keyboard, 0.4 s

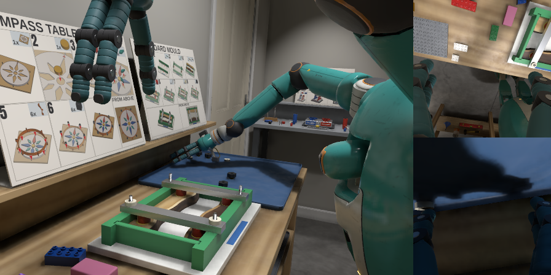R -75 324 1273, -79 56 25, -36 -11 -93, 126, tips 0 -76 145, 12 74 147, -12 75 147. L -93 19 393, 0 100 0, 20 0 98, 126, tips 0 75 145, 12 -74 147, -12 -74 147. Base. Camera 1218, 1 19 98, 100 -5 0

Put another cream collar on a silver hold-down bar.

R> f2 x1
